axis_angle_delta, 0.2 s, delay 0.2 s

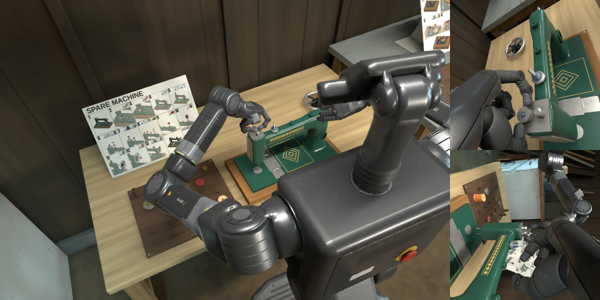R 399 -213 281, 66 32 -68, -27 94 18, 10, tips 15 29 124, 15 64 125, 6 43 75, -10 40 66, -22 39 59. L 479 -1 237, 0 -1 -100, -41 91 -1, 6, tips 5 -32 107, 30 -60 108, 6 -45 70, -9 -41 63, -21 -40 57. Base. Camera -244 318 1036, 64 -18 -75, -36 -93 -8

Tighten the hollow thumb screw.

right position: 0.1 0.0 0.0; rotation: -0.96 -0.27 -0.03 0.1; gripper: 1.0; thumb: 0.0 0.0 0.0; index: -0.1 0.1 0.1; middle: 0.0 0.0 0.0; ring: 0.0 0.0 -0.1; little: 0.0 0.0 0.0
left position: 0.1 -0.1 0.0; rotation: 0.65 0.67 -0.35 0.1; gripper: 1.3; thumb: 1.4 0.4 0.0; index: -1.3 -0.6 0.0; middle: 0.0 0.0 -0.1; ring: 0.0 0.0 0.0; little: 0.0 0.0 0.0
base: 0.0 0.0 0.0
